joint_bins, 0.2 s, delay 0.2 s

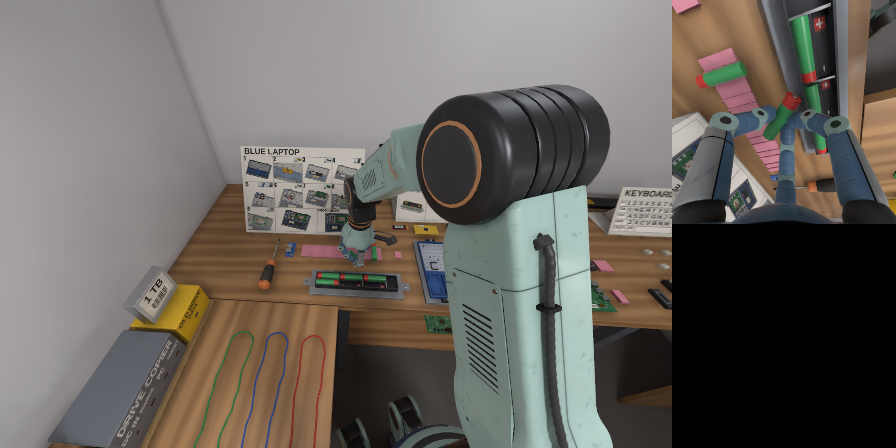R joints 4 19 107 1 43 -114, 448 -32 62, 2 0 -100, -33 94 -1, 11, tips 0 -19 146, 7 9 142, -6 9 142. Torso joints 205. Base. Camera 53 181 637, 67 -25 -70, -35 -94 0

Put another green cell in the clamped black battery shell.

121 121 144 126 118 80 0 128 128 128 128 128 128 128 128 128 128 128 128 128
